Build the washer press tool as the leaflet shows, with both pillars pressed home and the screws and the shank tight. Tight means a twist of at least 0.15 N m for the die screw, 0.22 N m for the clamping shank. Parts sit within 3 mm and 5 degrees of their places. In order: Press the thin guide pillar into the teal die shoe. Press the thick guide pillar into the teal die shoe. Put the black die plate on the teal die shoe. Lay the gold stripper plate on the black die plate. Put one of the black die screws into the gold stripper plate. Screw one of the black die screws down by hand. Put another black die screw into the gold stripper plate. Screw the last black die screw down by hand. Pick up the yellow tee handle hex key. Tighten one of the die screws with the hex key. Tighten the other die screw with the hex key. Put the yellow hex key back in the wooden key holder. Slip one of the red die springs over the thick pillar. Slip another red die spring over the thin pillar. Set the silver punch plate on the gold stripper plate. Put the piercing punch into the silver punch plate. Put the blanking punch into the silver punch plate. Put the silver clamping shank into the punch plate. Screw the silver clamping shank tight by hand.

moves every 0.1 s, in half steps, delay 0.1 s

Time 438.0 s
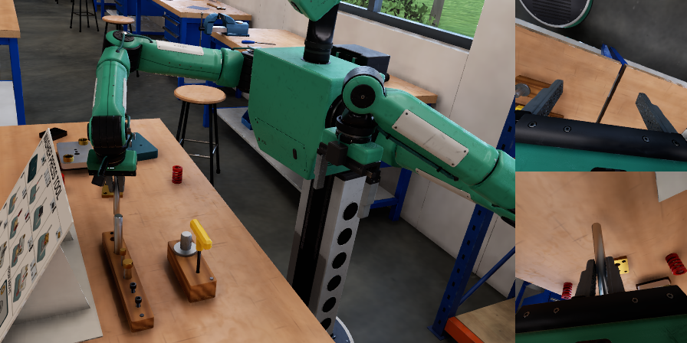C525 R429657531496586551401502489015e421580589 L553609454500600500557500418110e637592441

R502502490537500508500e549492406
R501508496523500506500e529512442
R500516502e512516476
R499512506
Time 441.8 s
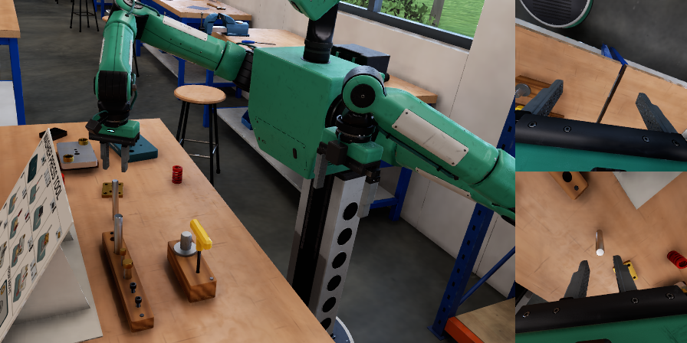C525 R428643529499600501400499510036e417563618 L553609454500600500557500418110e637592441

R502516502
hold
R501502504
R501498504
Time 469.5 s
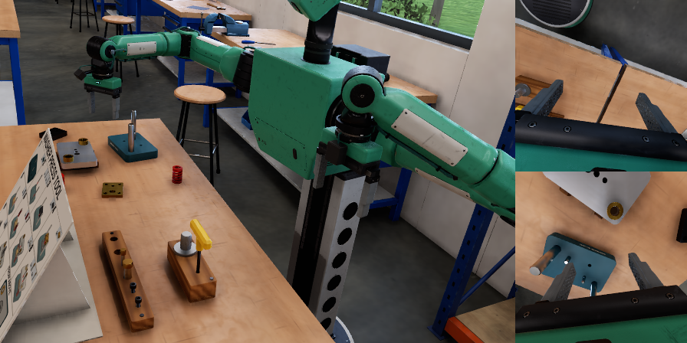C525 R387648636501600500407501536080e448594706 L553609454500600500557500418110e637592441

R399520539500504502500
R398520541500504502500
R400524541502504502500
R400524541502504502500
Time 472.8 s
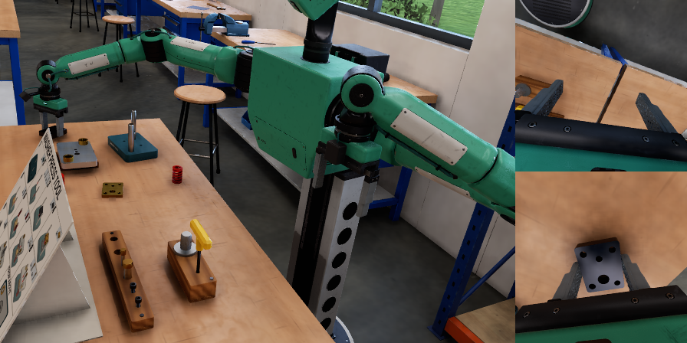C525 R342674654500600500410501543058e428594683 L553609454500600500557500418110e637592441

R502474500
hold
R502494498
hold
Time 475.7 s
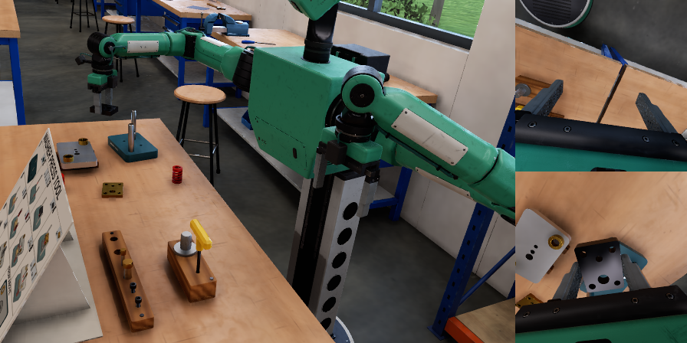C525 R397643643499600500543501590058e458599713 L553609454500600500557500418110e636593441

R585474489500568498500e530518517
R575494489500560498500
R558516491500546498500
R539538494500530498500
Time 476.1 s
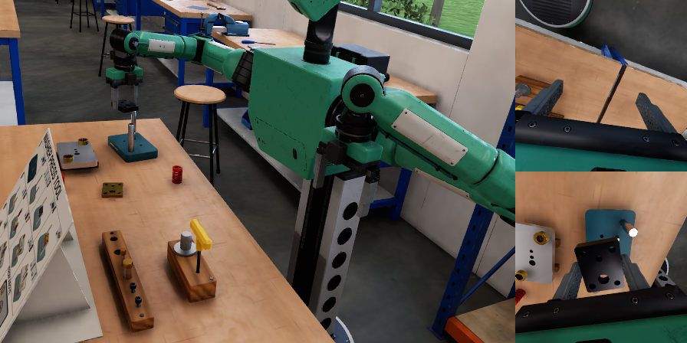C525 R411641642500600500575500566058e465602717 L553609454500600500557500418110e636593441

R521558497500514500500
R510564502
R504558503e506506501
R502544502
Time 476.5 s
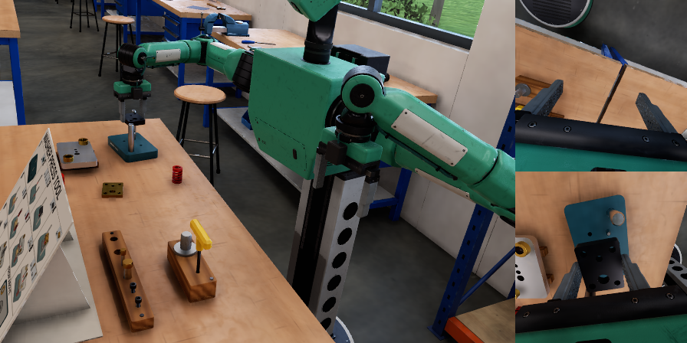C525 R415655641500600500581500558058e467603718 L553609454500600500557500418110e637592441

R502528500
R504516499
R502502498
hold
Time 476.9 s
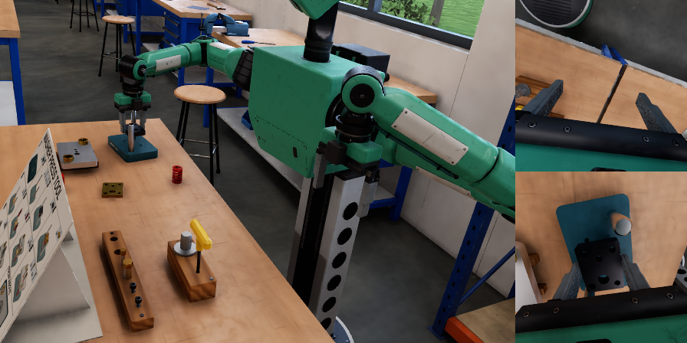C525 R415661641500600500581500558058e467603718 L553609454500600500557500418110e637592441

hold
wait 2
R502496502
hold
hold
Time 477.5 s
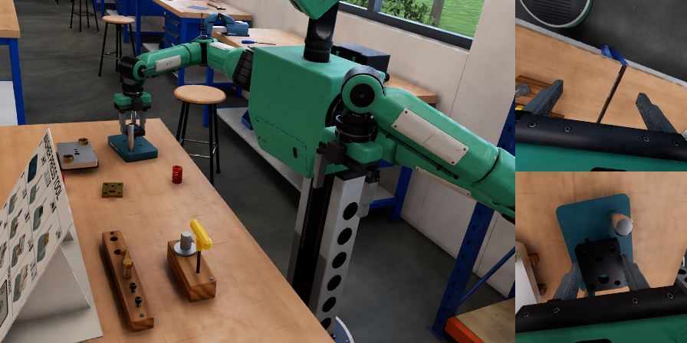C525 R415661641500600500581500558058e468603718 L553609454500600500557500418110e637592441

hold
R500504500500502500500
R500514500
R502516500500502502500
R502516500
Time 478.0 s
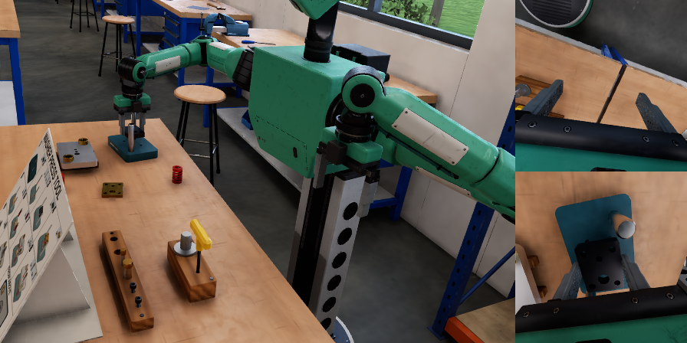C525 R414664641500600500582500557058e467603718 L553609454500600500557500418110e637592441

R502520500
R502524498
R502522498
R502516498
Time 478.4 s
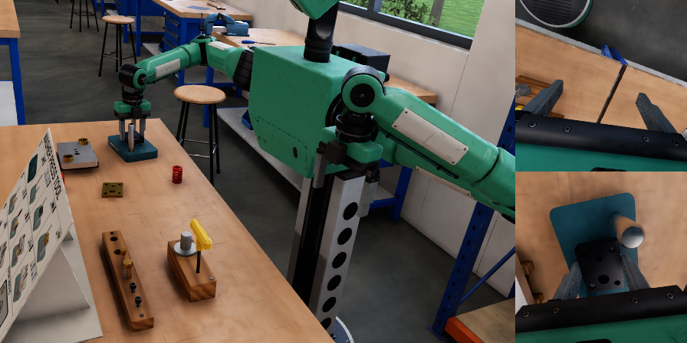C525 R414670641499600500582501557058e466602717 L553609454500600500557500418110e637592441

R502506498
hold
R502502498
hold
R502504498500500500514
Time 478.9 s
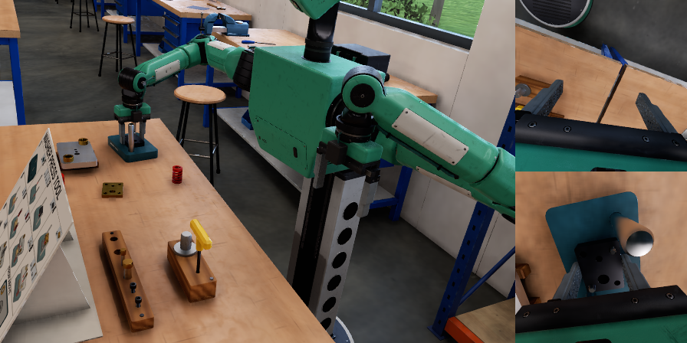C525 R414671641499600500582500557058e466601717 L553609454500600500557500418110e637592441

R502504498500500500513
hold
hold
R502496500
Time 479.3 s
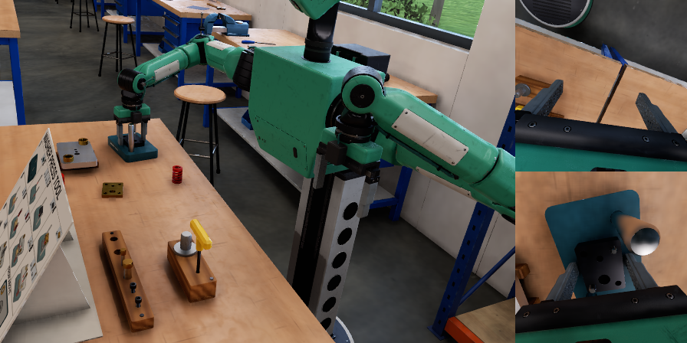C525 R414672641499600501582500557071e466601717 L553609454500600500557500418110e637592441

R502488500
R500474500
R498454500500498500500e504510503
R498436498500496500500
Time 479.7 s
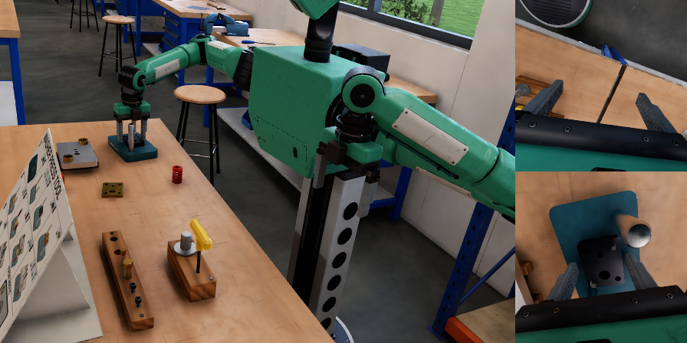C525 R414664641499600500581500558071e466602717 L553609454500600500557500418110e637592441

R502422488500488500500
R506416477500476500500
R506422460500460500500
R506430446500446500509
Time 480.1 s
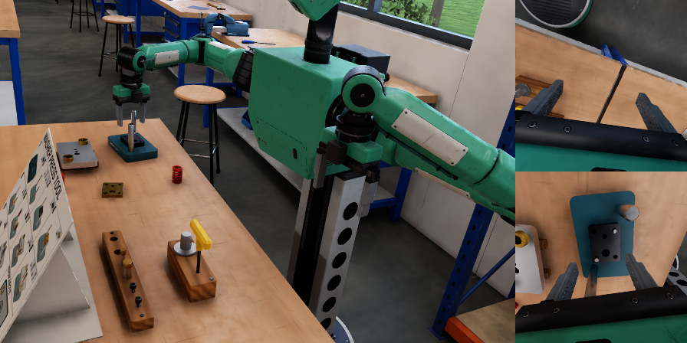C525 R415647634499600500565501576072e462601715 L553609454500600500557500418110e636592441

R505452440500436498500
R504472438500432498500
R504488438500432500500
R504496438500432500500
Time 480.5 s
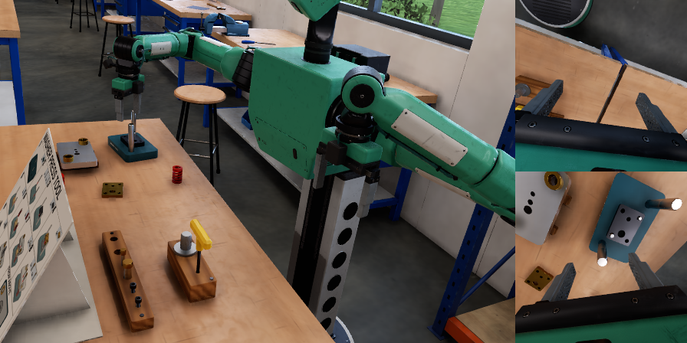C525 R415642620499600500519500598080e450595707 L553609454500600500557500418110e636592441

R503508440500432500500e452470458
R504516438500432500500e451468454
R504516436500432500500e451472452
R506516434498432500500e452478446
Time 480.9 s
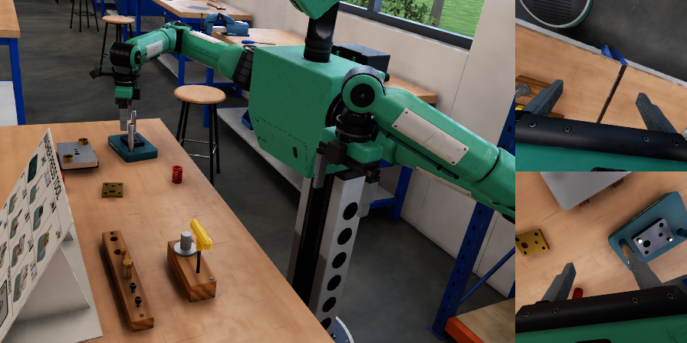C525 R416645605500600501467499594080e439588697 L553609454500600500557500418110e637592441

R506516434498432500500e454478444
R504516434500432500500
R504516434500432500500
R504518436498432500500
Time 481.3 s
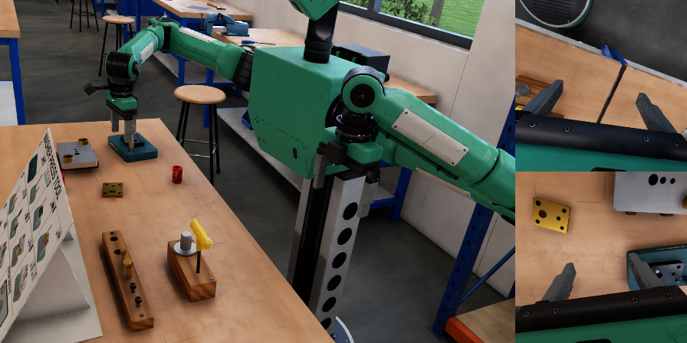C525 R416649592500600501428499570080e429584684 L553609454500600500557500418110e637592441

R504522436498432500500
R502526436498432500500e464490432
R504530436498430500500
R504536438498432500500
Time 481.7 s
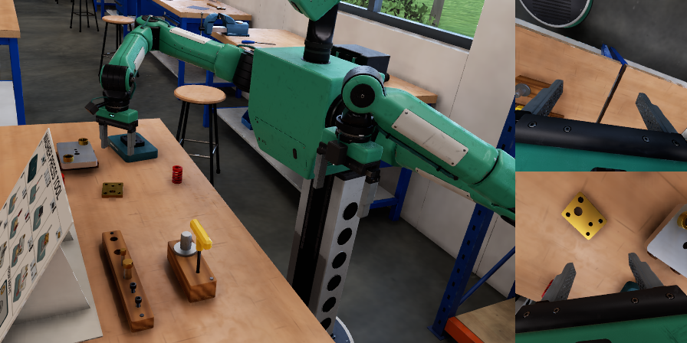C525 R417656576500600500401500517080e421583669 L553609454500600500557500418110e637593441

R505546442500436500500
R502554450500444502500
R502556464498462502500
R501550482498480500500e489516468
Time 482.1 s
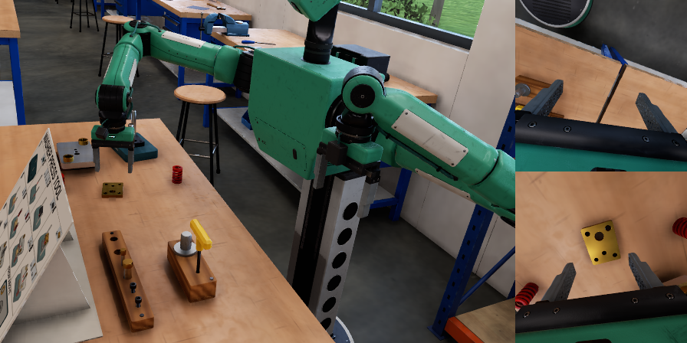C525 R418666566500600501401500483080e416586656 L553609454500600500557500418110e637593441

R501536496498492500500
R502522502
R502510502
R500502502500500500500
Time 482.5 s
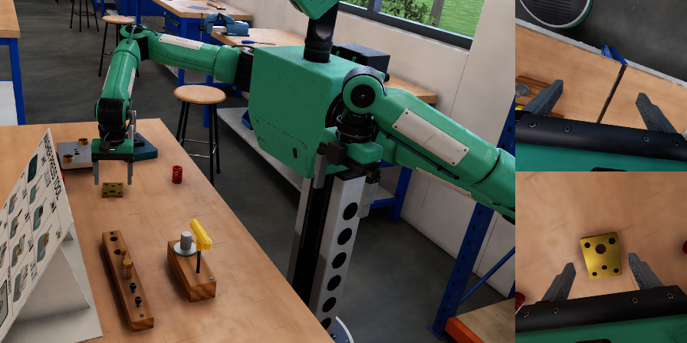C525 R418672565500600500402500479080e415588654 L553609454500600500557500418110e637592441

hold
hold
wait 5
R499510504
R497522504
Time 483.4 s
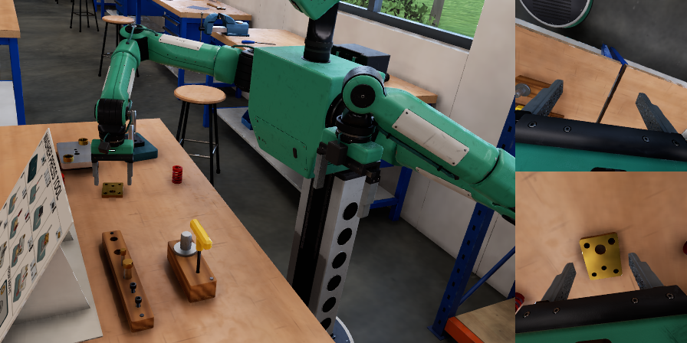C525 R417673565500600500402500479080e415589654 L553609454500600500557500418110e637592441

R498526502
R498520500
R500512502
hold
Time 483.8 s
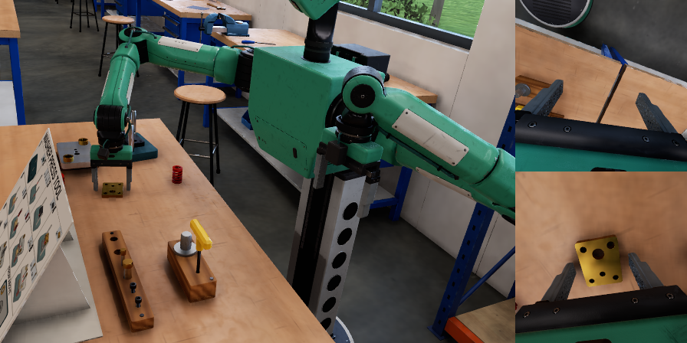C525 R417678566500600500402500479080e415591653 L553609454500600500557500418110e637592441

hold
R500498502500498500460
R500498500500498500460
R502498500500500500460
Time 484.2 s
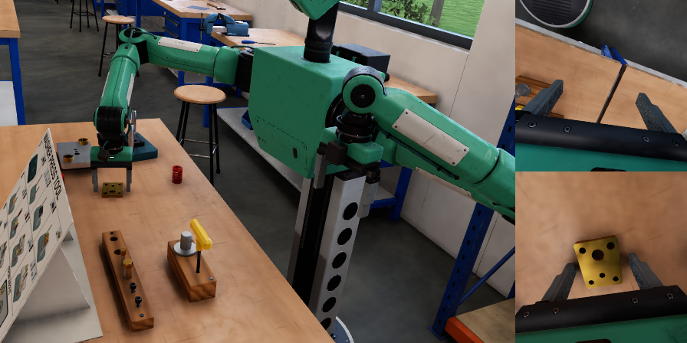C525 R417678566500600500402501478063e415591653 L553609454500600500557500418110e637592441

R502498502500502502460
R500496502500500502490
R500482502500500500490
R500466502500500500490
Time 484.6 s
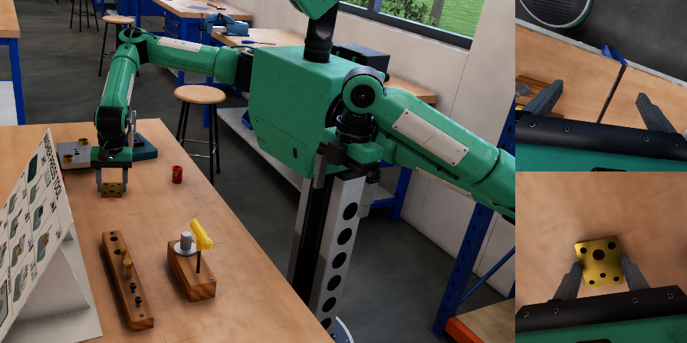C525 R416677566500600500402500479058e415590653 L553609454500600500557500418110e637592441

R500460502
R500464502
R500476502
hold
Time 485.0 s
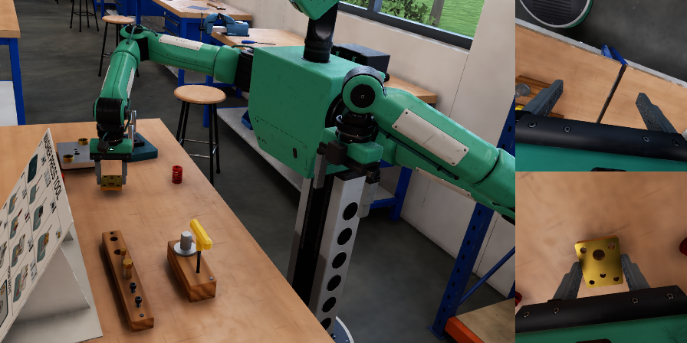C525 R416670566500600500402500479058e415588655 L553609454500600500557500418110e637592441

hold
hold
hold
R504486501
R504474501e502486502
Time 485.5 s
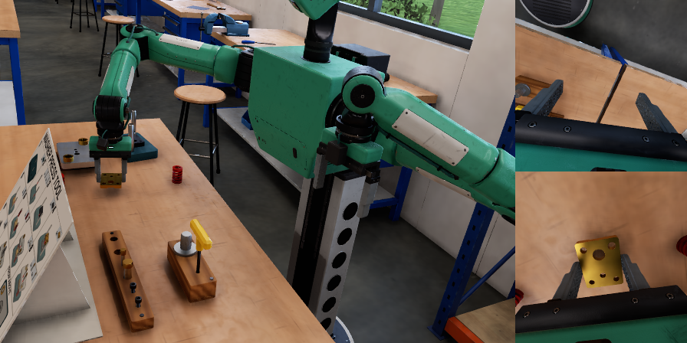C525 R416669566500600500402500479058e415588655 L553609454500600500557500418110e637592441

R503466507e503482507
R501462518500498500500e507484519
R502456541500494500500
R502454565500490500500
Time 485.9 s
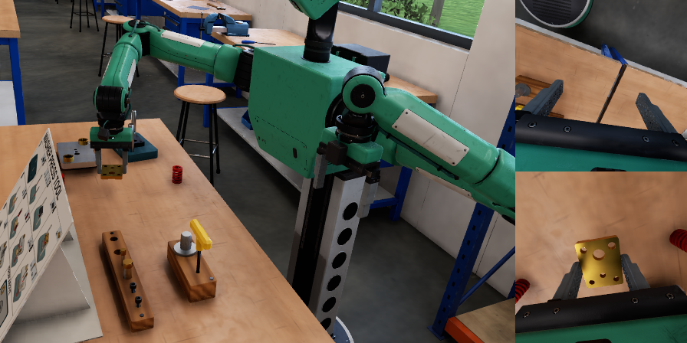C525 R416662570500600500403500477058e417584661 L553609454500600500557500418110e637592441

R499450581498488500500
R498450591500486500500
R498452593502486500500
R499456595502486500500
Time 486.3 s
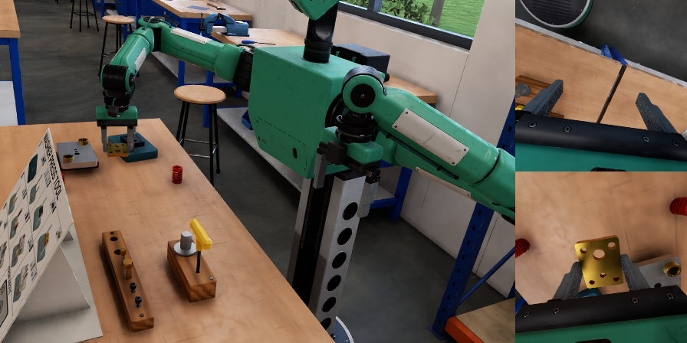C525 R416650591500600500406500466058e427585681 L553609454500600500557500418110e637592441

R500456601500484498500
R502456606500484498500
R502458606500484500500
R502462604502484500500
